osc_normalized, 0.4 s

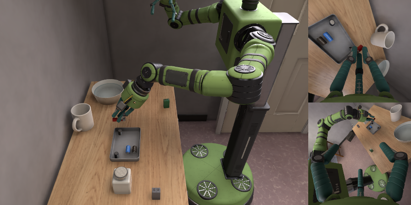R 392 -47 375, 12 88 -45, 98 -19 -11, 102. L 578 347 128, 58 2 -82, 82 1 58, 16. Camera 447 985 715, 0 -77 -63, -100 1 0

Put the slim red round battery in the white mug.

[0.000, 0.000, 0.000, 0.000, 0.000, 0.000, -1.00, 0.525, -0.238, 0.155, 0.016, 0.102, 0.010, 0.81]
